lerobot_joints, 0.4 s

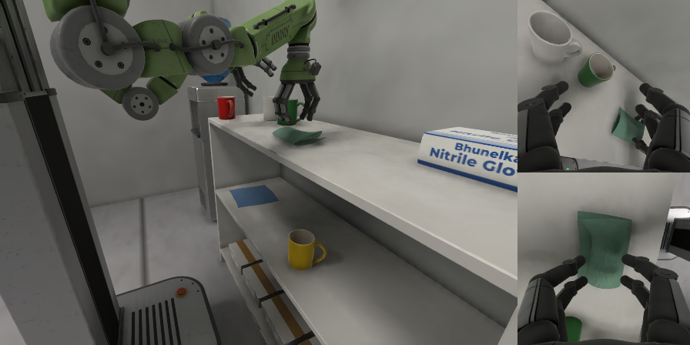R joints -18 -1 85 31 116 152 -46, 520 -53 917, 0 0 -100, -100 -1 0, 52, tips 18 -34 147, 18 34 147, -18 34 147, -18 -34 147. L joints 7 -29 61 110 158 115 -96, 520 179 1012, 74 -19 -64, 26 -80 54, 104, tips 18 60 147, 18 -59 147, -18 -60 147, -18 60 147. Torso joints 639. Camera 124 -648 1018, 39 85 -36, 91 -42 -2
{"right_j1.pos": -18.3, "right_j2.pos": -0.9, "right_j3.pos": 84.8, "right_j4.pos": 30.7, "right_j5.pos": 116.2, "right_j6.pos": 152.0, "right_j7.pos": -45.7, "right_grip.pos": 41, "right_thumb_x.pos": 18.3, "right_thumb_y.pos": -33.7, "right_thumb_z.pos": 146.7, "right_index_x.pos": 18.4, "right_index_y.pos": 34.2, "right_index_z.pos": 146.7, "right_middle_x.pos": -18.4, "right_middle_y.pos": 33.9, "right_middle_z.pos": 146.6, "right_ring_x.pos": -18.4, "right_ring_y.pos": -34.2, "right_ring_z.pos": 146.8, "left_j1.pos": 6.7, "left_j2.pos": -29.0, "left_j3.pos": 61.2, "left_j4.pos": 110.1, "left_j5.pos": 158.0, "left_j6.pos": 115.3, "left_j7.pos": -96.1, "left_grip.pos": 82, "left_thumb_x.pos": 18.3, "left_thumb_y.pos": 60.0, "left_thumb_z.pos": 146.9, "left_index_x.pos": 18.4, "left_index_y.pos": -59.5, "left_index_z.pos": 146.8, "left_middle_x.pos": -18.4, "left_middle_y.pos": -59.9, "left_middle_z.pos": 146.6, "left_ring_x.pos": -18.4, "left_ring_y.pos": 59.9, "left_ring_z.pos": 146.5, "t1.pos": 639.5}

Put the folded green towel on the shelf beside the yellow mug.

{"right_j1.pos": -19.6, "right_j2.pos": -8.2, "right_j3.pos": 88.1, "right_j4.pos": 34.1, "right_j5.pos": 114.3, "right_j6.pos": 154.8, "right_j7.pos": -41.2, "right_grip.pos": 32, "right_thumb_x.pos": 18.3, "right_thumb_y.pos": -27.3, "right_thumb_z.pos": 145.7, "right_index_x.pos": 18.4, "right_index_y.pos": 24.8, "right_index_z.pos": 144.7, "right_middle_x.pos": -18.4, "right_middle_y.pos": 24.6, "right_middle_z.pos": 144.6, "right_ring_x.pos": -18.4, "right_ring_y.pos": -24.8, "right_ring_z.pos": 144.8, "left_j1.pos": 6.7, "left_j2.pos": -29.0, "left_j3.pos": 61.2, "left_j4.pos": 110.1, "left_j5.pos": 158.0, "left_j6.pos": 115.3, "left_j7.pos": -96.1, "left_grip.pos": 83, "left_thumb_x.pos": 18.3, "left_thumb_y.pos": 60.2, "left_thumb_z.pos": 146.9, "left_index_x.pos": 18.4, "left_index_y.pos": -60.3, "left_index_z.pos": 146.7, "left_middle_x.pos": -18.4, "left_middle_y.pos": -60.3, "left_middle_z.pos": 146.4, "left_ring_x.pos": -18.4, "left_ring_y.pos": 60.5, "left_ring_z.pos": 146.3, "t1.pos": 639.4}
